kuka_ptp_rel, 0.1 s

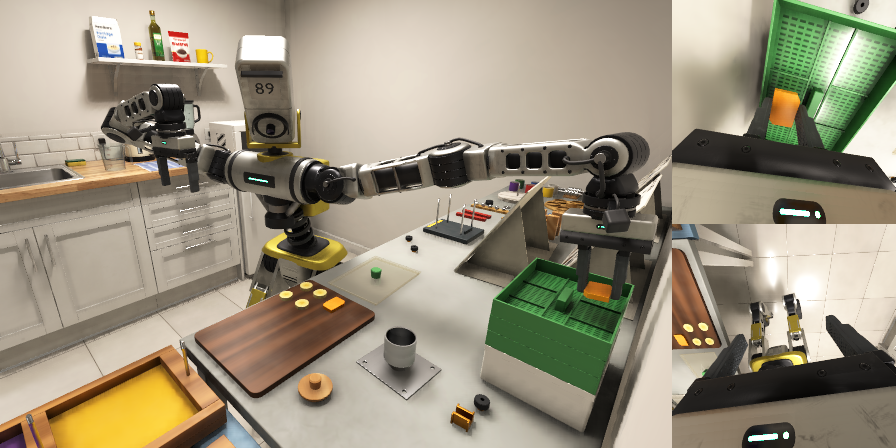R joints 122 37 -78 118 -51 104 -92, 281 -111 262, 0 0 -100, 0 -100 0, 110. L joints 18 108 -24 32 -78 95 -74, 158 792 194, 2 12 -99, -18 -98 -12, 33. Torso joints 351. Base. Camera 809 716 486, -78 -51 -35, -55 83 0

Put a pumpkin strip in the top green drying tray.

L: PTP_REL {A1 0.74, A2 -0.04, A3 -0.62, A4 0.54, A5 -0.20, A6 -0.35, A7 0.05}
L: GRIP(27.2)
